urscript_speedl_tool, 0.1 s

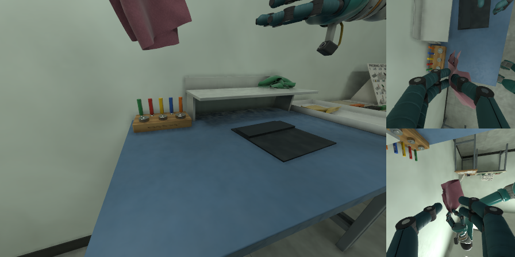R 146 -95 306, -99 14 0, 0 2 -100, 30, tips 0 -25 145, 12 23 147, -12 23 147. L -66 -205 302, 9 94 34, 35 29 -89, 0, tips 0 8 145, 12 -8 147, -12 -7 147. Base. Head 0 24. Camera 1067, 0 41 91, 100 0 0

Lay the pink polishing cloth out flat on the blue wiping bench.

speedl(in_tool([0.004, 0.006, -0.004, 0.02, -0.29, 0.10]), a=5) # right
rq_move(192) # right
set_thumb([0.000, 0.000, 0.000]) # right
set_index([0.000, 0.000, 0.000]) # right
set_middle([0.000, 0.000, 0.000]) # right
speedl(in_tool([-0.010, 0.003, -0.019, 0.00, 0.04, 0.71]), a=5) # left
rq_move(255) # left
set_thumb([0.000, 0.000, 0.000]) # left
set_index([0.000, 0.000, 0.000]) # left
set_middle([0.000, 0.000, 0.000]) # left
set_base([0.000, 0.000, 0.00])
set_head([0.00, 0.00])
